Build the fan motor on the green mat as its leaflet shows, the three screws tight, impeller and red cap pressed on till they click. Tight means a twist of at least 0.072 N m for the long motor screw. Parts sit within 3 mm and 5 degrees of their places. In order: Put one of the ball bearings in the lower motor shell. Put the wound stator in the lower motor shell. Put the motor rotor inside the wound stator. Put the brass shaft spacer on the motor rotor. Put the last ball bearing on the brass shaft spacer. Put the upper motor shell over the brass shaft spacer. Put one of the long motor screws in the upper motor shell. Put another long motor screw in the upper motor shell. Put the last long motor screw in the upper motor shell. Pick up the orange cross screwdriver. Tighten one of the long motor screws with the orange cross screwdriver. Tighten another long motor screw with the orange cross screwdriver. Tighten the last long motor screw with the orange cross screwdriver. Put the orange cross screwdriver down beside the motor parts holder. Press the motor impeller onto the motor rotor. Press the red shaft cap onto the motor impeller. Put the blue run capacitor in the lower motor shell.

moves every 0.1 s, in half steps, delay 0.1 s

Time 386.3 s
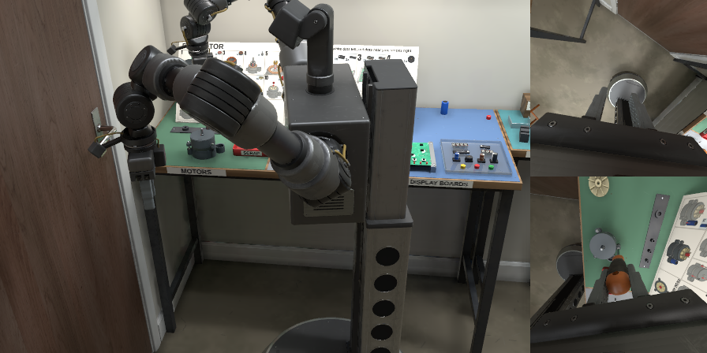C531 R440690706500600500482500598031e499604719 L433669510500600500487500599039e478594466

R498482499500462500500
R499478497499424502500
R501476498499400502500
R503478499500394500500
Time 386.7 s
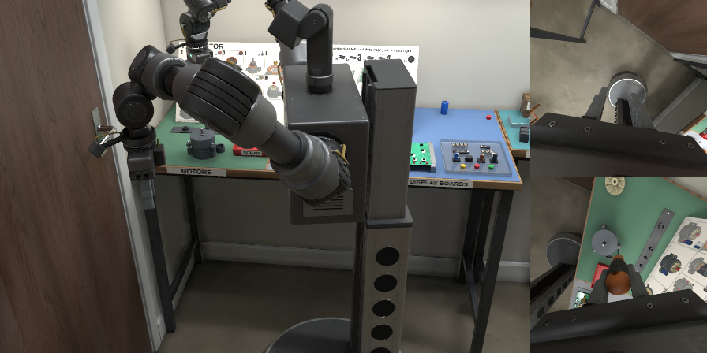C531 R440687706500600500451500587031e500602717 L432669511500600500486500599039e478594467

R498478499501392498500
R495482497501394498500
R489488491500392500500
R487494490500394500500e490490486
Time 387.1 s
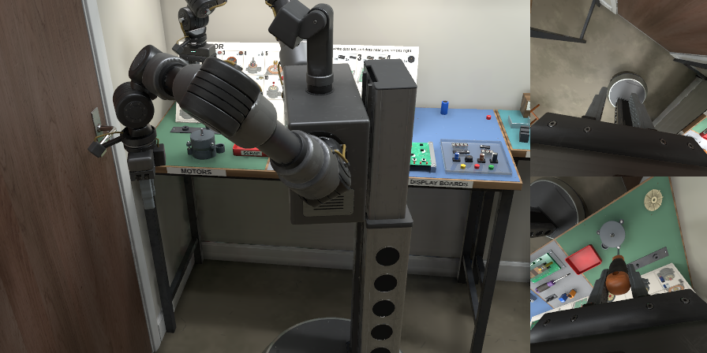C531 R439683705501600500405501532031e500598713 L432669511500600500486500599039e478594467

R484498488500394500500e485504498
R484498488500392500500
R484500488499392502500e485504498
R483500485499392502500e484504499
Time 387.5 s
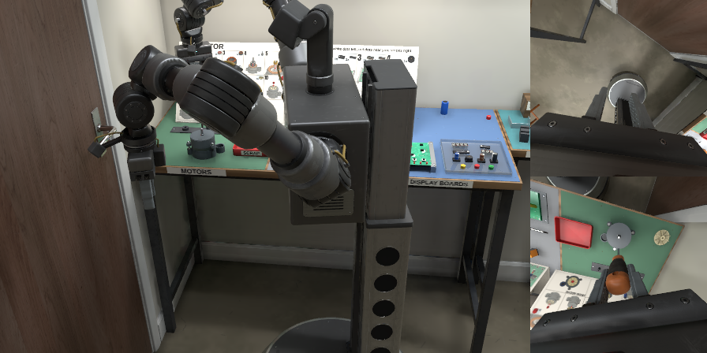C531 R436682703501600500408501460031e498597711 L432669511500600500487500599039e478594467

R483500485500394500500e484502495
R485500486500392500500e483502494
R485498486500394500500e486504496
R488498485499394502500e489498495
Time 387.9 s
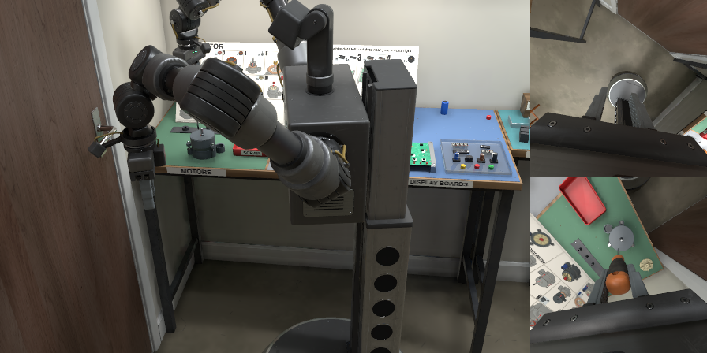C531 R433683700500600500459500409031e494597710 L432669510500600500487500599039e478594467

R488500485500394500500e487504499
R489500484500392500500e485502498
R487500483500392500500e484502495
R485498482500392500500e484502495
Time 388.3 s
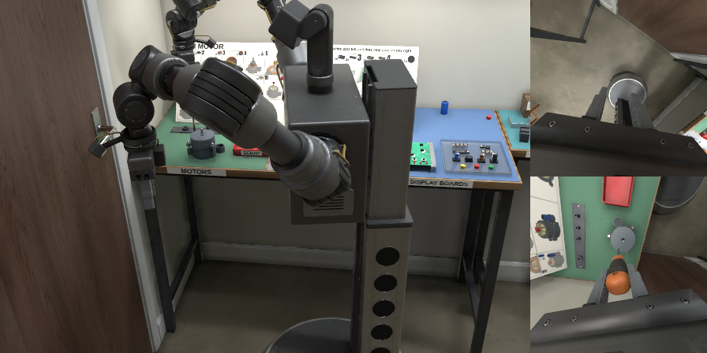C531 R430683697500600500530500405031e492598710 L432669511500600500487500599039e478594467

R485498482500392500500e485502493
R487500483500394500500e486500492
R489500484500394500500e486504496
R489502484500392500500e486502496
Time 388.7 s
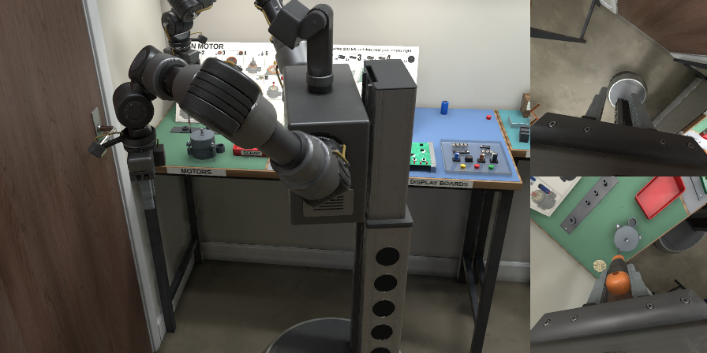C531 R428683694500600500586500449031e489598708 L432669511500600500487500599039e478594467

R491504485500392500500e487502494
R493510489500392500500e487508502
R495514492500394500500e491510504
R498516496500402500500
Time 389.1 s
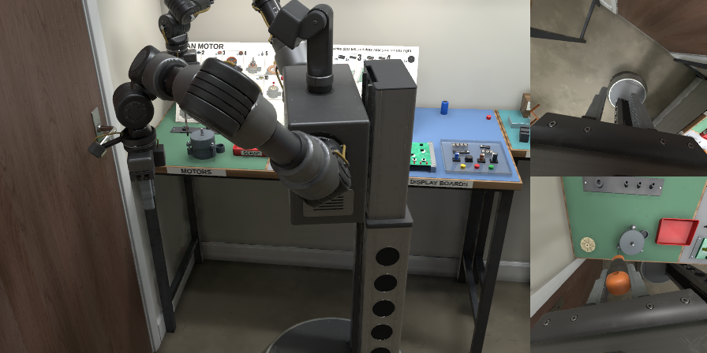C531 R426684691500600500598500521031e486599708 L432669510500600500487500599039e478594467

R500516500500436500500
R501512498500470500500
R501508498
R500504500
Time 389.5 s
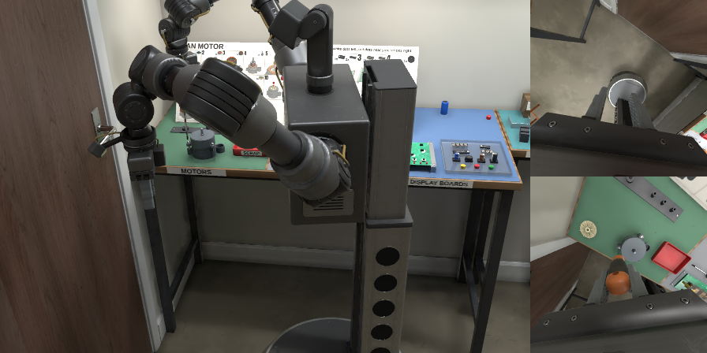C531 R426687691500600500583500556031e485599708 L432669511500600500486500599039e478594467

hold
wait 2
R502500501
R502502501
R502508501
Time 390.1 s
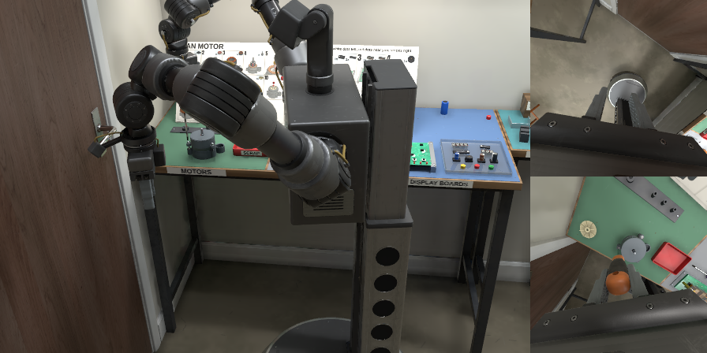C531 R426687691500600500583500556031e485600708 L432669511500600500487500599039e478594467

R501512498
R500510500
hold
R501504503
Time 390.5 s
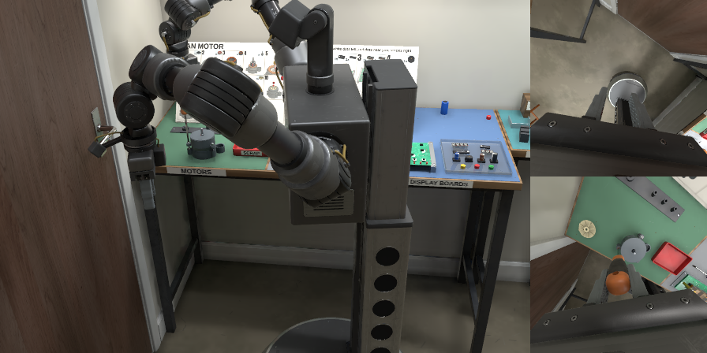C531 R426689691500600500583500556031e484600709 L433669510500600500487500599039e478594467

hold
hold
hold
R499504502500544500500
